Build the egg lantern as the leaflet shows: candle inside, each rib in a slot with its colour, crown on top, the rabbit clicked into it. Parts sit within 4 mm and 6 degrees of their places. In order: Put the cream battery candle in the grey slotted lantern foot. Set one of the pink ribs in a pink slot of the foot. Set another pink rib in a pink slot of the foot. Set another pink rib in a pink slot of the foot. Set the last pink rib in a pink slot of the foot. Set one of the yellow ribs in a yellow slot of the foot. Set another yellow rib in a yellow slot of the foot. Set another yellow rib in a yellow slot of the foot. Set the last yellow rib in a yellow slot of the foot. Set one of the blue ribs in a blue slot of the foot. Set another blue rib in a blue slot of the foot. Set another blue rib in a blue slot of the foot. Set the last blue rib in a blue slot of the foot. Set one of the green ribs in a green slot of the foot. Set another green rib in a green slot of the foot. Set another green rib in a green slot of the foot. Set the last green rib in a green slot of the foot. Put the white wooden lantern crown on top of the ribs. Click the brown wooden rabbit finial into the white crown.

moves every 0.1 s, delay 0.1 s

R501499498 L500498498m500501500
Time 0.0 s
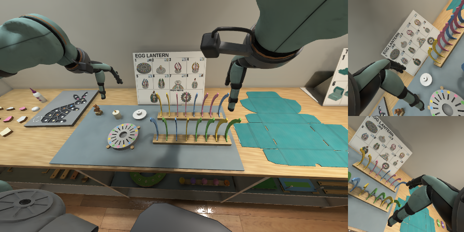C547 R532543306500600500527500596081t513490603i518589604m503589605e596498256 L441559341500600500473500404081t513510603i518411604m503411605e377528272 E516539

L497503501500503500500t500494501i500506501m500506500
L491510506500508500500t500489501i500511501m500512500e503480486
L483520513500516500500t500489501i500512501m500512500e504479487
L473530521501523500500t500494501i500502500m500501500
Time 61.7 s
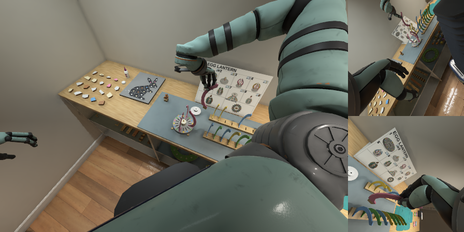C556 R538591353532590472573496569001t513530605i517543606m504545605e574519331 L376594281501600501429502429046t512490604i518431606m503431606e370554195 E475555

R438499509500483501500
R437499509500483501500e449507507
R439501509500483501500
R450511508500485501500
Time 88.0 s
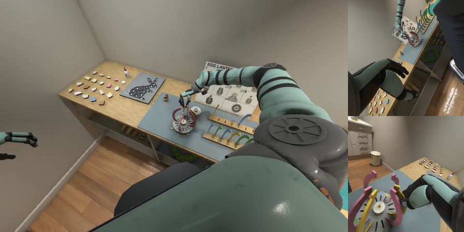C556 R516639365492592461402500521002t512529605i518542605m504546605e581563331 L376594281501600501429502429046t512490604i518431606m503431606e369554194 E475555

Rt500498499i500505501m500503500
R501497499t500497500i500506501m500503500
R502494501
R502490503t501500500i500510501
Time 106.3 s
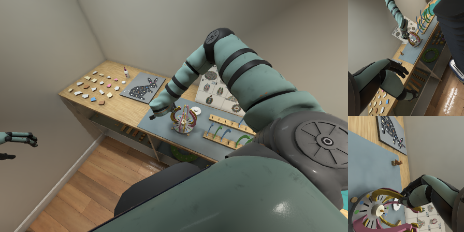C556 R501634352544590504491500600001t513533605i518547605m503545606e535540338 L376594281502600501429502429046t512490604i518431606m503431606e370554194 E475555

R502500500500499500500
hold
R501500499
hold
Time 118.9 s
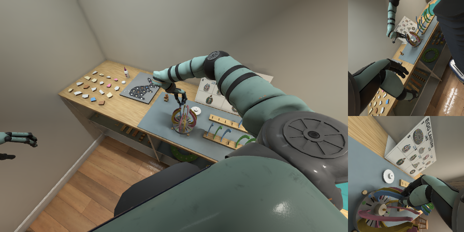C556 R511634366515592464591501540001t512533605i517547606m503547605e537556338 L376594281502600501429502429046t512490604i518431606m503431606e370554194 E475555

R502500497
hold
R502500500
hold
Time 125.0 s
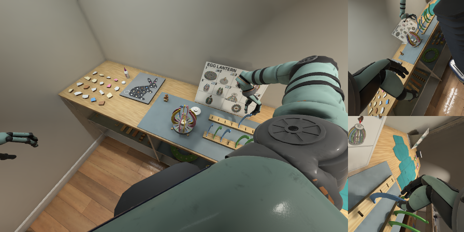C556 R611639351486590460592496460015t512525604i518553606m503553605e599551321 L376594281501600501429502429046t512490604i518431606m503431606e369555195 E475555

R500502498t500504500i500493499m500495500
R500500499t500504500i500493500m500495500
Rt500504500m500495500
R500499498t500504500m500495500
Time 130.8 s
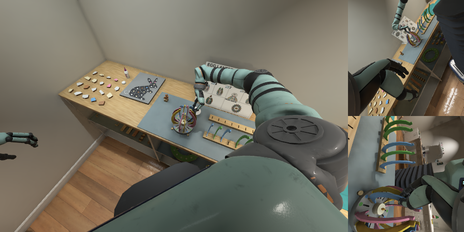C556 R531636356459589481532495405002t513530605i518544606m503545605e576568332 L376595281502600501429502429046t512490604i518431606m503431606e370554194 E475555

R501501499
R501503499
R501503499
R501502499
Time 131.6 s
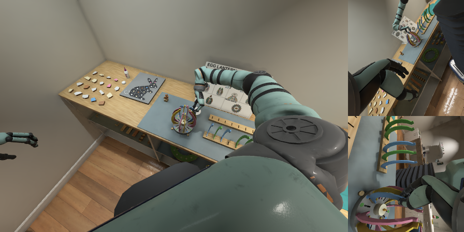C556 R531638356459589481532495405002t513530605i518544606m503545605e576570332 L376594281502600501429502429046t512490604i518431606m503431606e369554194 E475555

R501504499t499502499i500499499
R500504499t500501500i500499500
R500503499t500499500i500501500m500501500
R501502499t500498500i500501500m500502500
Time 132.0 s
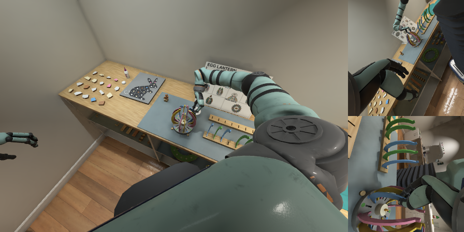C556 R531640356459589481532495405002t512530605i518544606m503545605e575570332 L376595281501600501429502429046t512490604i518431606m503431606e369554194 E475555

R501501499t500498500i500502500m500503500
Rt500497500i500503500m500504500
R501498499t500498500i500503500
R502494500t501500500m500504501
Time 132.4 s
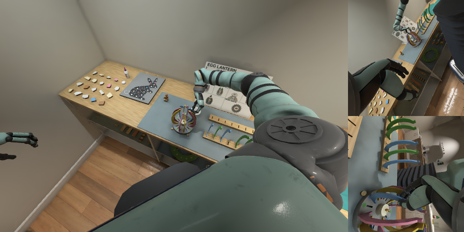C556 R531640356459589481532495405007t512527605i518546606m503546604e575571331 L376594281502600501429502429046t512490604i518431606m503431606e369554194 E475555

R504490501m500504501
R510479503t500501500i500502500m500502501
R516468505500499500500t500499500i500505500m500502500
R521463503500495500500t500497500i500506500m500503500
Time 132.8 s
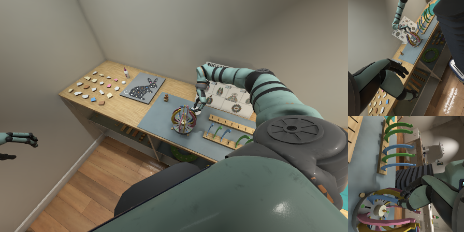C556 R534634358459589482532495405010t513527605i518549606m503551605e577568332 L376595281502600501429502429046t512490604i518431606m503431606e370554194 E475555

R524465498500489500500
R526478488500478500500i500502500
R527491479501468499500
R527497474501464499500
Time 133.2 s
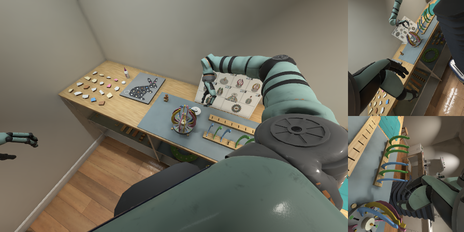C556 R545622355465590473554496416016t513525605i518554606m503553605e583556331 L376594281501600501429502429046t512490604i518431606m503431606e369554194 E475555

R526500473500463499500
R521507474500468499500
R515515475500476500500
R506526478500486500500
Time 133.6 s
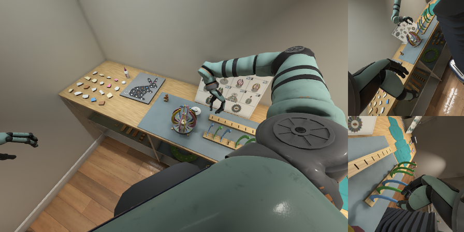C556 R555624343483591461588496453016t513525605i518554606m503553605e588549329 L376595281502600501429502429046t512490604i518431606m503431606e370554195 E475555

R499532481500494500500
R497530485
R497524489t500504500i500496500m500497500
R498515492t500506500i500494500m500495500
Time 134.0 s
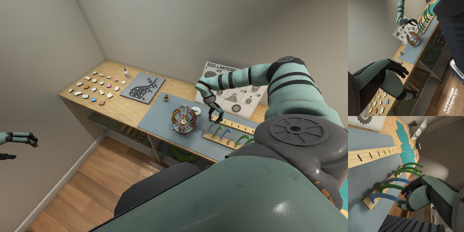C556 R555638336486590459592496461016t513525605i518554606m503553605e588556329 L376595281501600501429502429046t512490604i518431606m503431606e369555195 E475555

R500507495t500506500i500494500m500495500
R500502497t500506500i500494500m500495500
R500500498t500505500i500494500m500495500
R501500499t500505500i500494500m500495500
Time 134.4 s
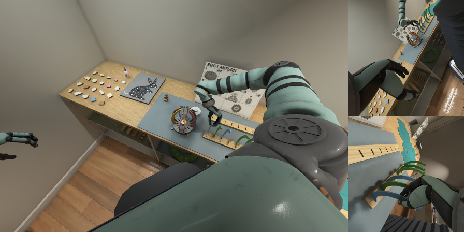C556 R554641334486590460592496461003t513531605i518547606m503548605e588559329 L376594281502600501429502429046t512490604i518431606m503431606e369554195 E475555

Rt500502499i500497499
Rt501504498i500496498m500500499
Ri500498499
R501498499
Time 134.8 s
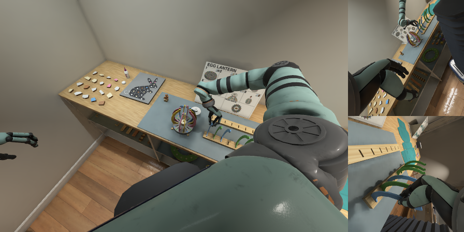C556 R554641334486590460592496461001t512530605i518543606m503545605e588559329 L376595281502600501429502429046t512490604i518431606m503431606e369554195 E475555

R501494499
R500488499
R500474499
R501460499500502500500
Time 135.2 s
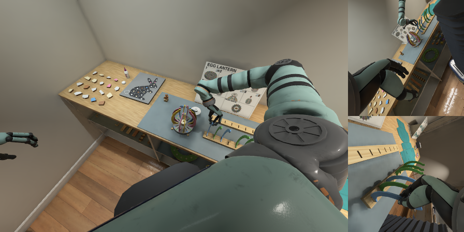C556 R554638334486591460592496461001t513530605i518543606m503546605e588557328 L376594281501600501429502429046t512490604i518431606m503431606e369554194 E475555

R501448499500508500500
R501439499499514500500
R502435498499521500500
R501436498499527500500
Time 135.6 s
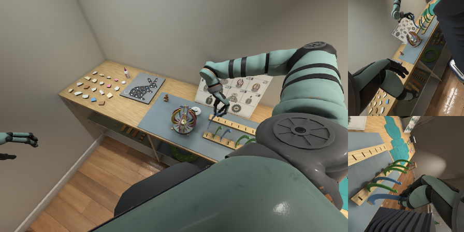C556 R555614334480591463585497447001t512531605i518542605m503546605e594544325 L376595281502600501429502429046t512490604i518431606m503431606e370554195 E475555

R498445498499531500500i500501500m500498500
R493458497499533500500
R487476496498536500500
R482491495499538501500
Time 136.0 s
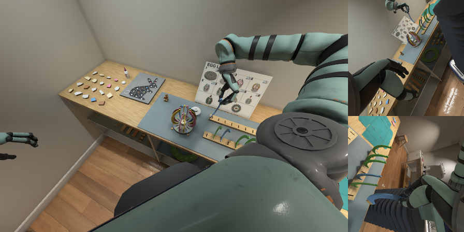C556 R551592334464591479544497410001t512531605i518543606m503546605e604535315 L376594281502600501429502429046t512490604i518431606m503431606e369555195 E475555

R480497495500539501500
R479498495499540501500
R479498494499540501500
R478498494500540501500
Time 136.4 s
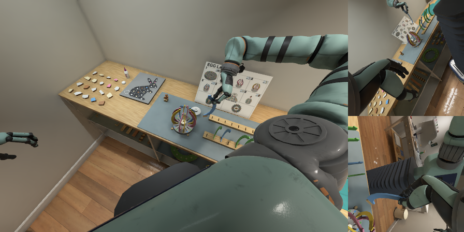C556 R542592333458591500493496400001t512530605i518543606m503546605e609534310 L376594281502600501429502429046t512490604i518431606m503431606e369555195 E475555

R477498495500540501500
R477498495500540501500
R477499495500540501500
R478500496501539501500
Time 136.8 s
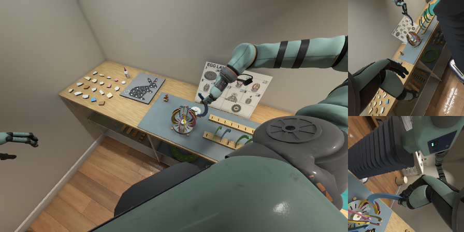C556 R531592332468591526432497427001t512531605i518543606m503546605e613527299 L376595281501600501429502429046t512490604i518431606m503431606e369555195 E475555

R480506497501535501500
R483516498500529501500
R488532500500518502500
R493547502501508502500
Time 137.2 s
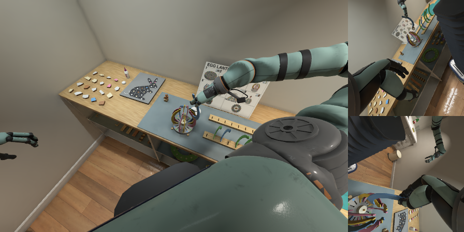C556 R525598332481591537409497459001t512531605i518543606m503546605e614527300 L376595281502600501429502429046t512490604i518431606m503431606e369555195 E475555

R497555503501503501500
R499557504e493536520
R500551502e491532517
R501541501e494529512
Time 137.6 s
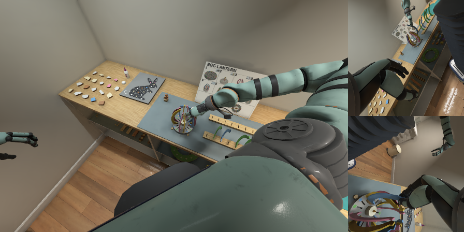C556 R523622333481590538407496463001t512531605i518543606m503546605e611541308 L376594281501600501429502429046t512490604i518431606m503431606e369554195 E475555

R501526500
R501514499
R501506499
hold
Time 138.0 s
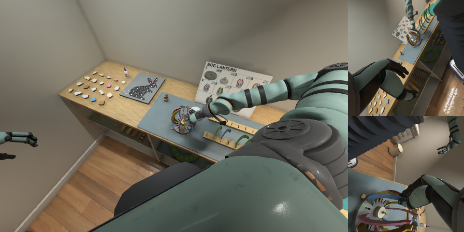C556 R523633334481590538407496463001t512531605i518543606m503546605e609551312 L376594281501600501429502429046t512490604i518431606m503431606e369554195 E475555

hold
hold
R499500503500503501500
R497501507499506503500
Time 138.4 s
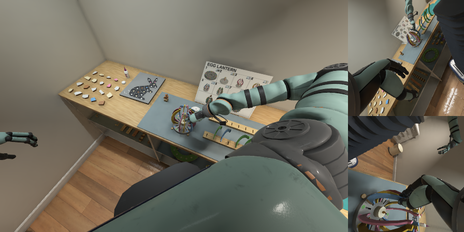C556 R523633334481590539407496464001t512531605i518543606m503546605e609551312 L376594281502600501429502429046t512490604i518431606m503431606e369554195 E475555

R496502507500507504500
R497502507500507504500
R499501506500506503500
R499500503501504502500
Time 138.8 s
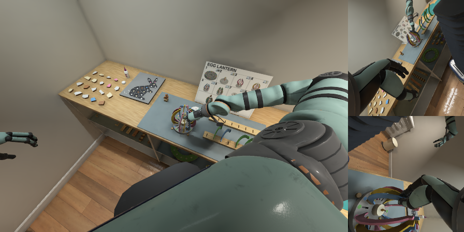C556 R521634337480590539404491474001t512531605i518543606m503546605e609556311 L376594281502600501429502429046t512490604i518431606m503431606e369554195 E475555

hold
R500499500
R501500499
R501500499
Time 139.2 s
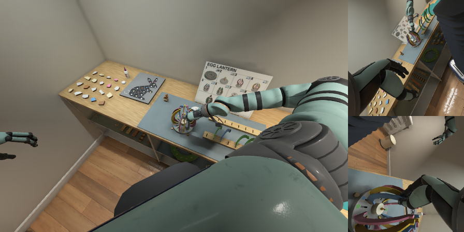C556 R520635338480589541403490476001t512531605i518543606m503546605e610559309 L376594281502600501429502429046t512490604i518431606m503431606e369554195 E475555

hold
hold
hold
R500499498
R500499497
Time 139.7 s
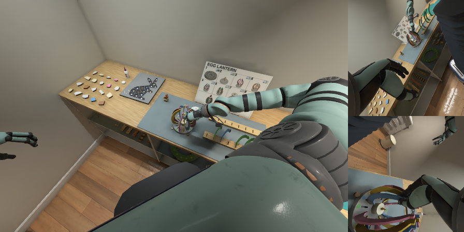C556 R520635338480589541403490476001t512531605i518543606m503546605e610559309 L376594281502600501429502429046t512490604i518431606m503431606e369554195 E475555

R501499498
R501501499
R501502499
R501503499
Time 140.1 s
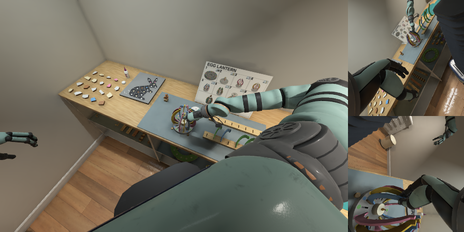C556 R520636338480589541403490476001t512531605i518543606m503546605e610560309 L376594281502600501429502429046t512490604i518431606m503431606e369554195 E475555

hold
hold
hold
R500499499
hold
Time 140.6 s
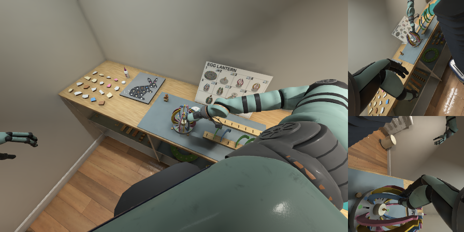C556 R520637338480589541403490476001t512531605i518543606m503546605e610561309 L376594281501600501429502429046t512490604i518431606m503431606e369554195 E475555

hold
R501502499
R501505499t501504499
R501505500t500501500m500499500
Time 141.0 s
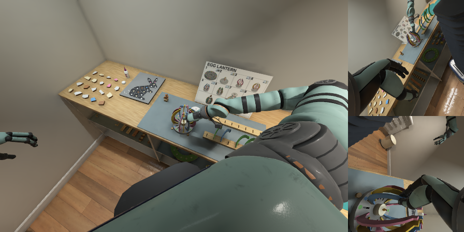C556 R520638338480589541403490476001t512531605i518543606m503546605e610562309 L376594281502600501429502429046t512490604i518431606m503431606e369554195 E475555

R501504500t500499500m500501500
R500502499t500499500i500502501m500502500
R500501499t500499500i500503501m500504500
Rt500498500i500505501m500505501
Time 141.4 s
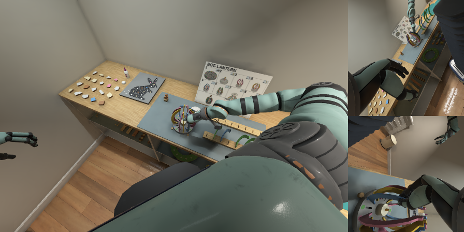C556 R520640338480589541403490476003t512528605i518542605m503545605e610563309 L376594281501600501429502429046t512490604i518431606m503431606e369554195 E475555

R501498500t500497500i500505501m500507501
R501495498m500507501
R502490496t500500499m500507501
R504479490
